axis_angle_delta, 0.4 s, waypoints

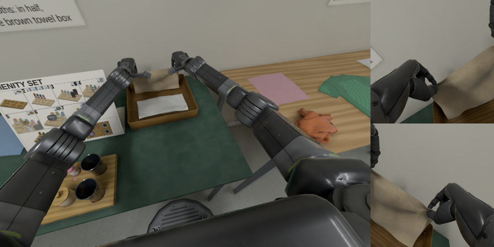R 782 -104 164, 54 20 -82, 80 17 57, 0, tips 15 36 124, 17 51 125, 7 45 63, -10 43 56, -22 42 51. L 770 101 165, 57 -6 -82, -82 4 -57, 0, tips 15 -37 123, 17 -53 124, 7 -45 63, -10 -43 56, -22 -42 51. Base. Head -12 52. Camera 76 -16 595, 59 -13 -80, -21 -98 0

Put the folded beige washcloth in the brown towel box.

right position: -12.8 -1.1 -8.7; rotation: -0.20 0.98 -0.01 14.5; gripper: 0.0; thumb: 0.2 1.5 -0.5; index: 0.2 -1.3 -0.5; middle: 0.0 0.0 0.0; ring: -0.1 0.0 0.0; little: 0.1 -0.1 0.1
left position: -12.7 -1.0 -8.9; rotation: 0.07 1.00 0.02 14.3; thumb: 0.2 -1.3 -0.5; index: 0.2 1.2 -0.5; middle: 0.0 0.0 0.1; ring: 0.0 0.0 0.0; little: 0.0 0.0 0.0
base: 0.0 0.0 0.0
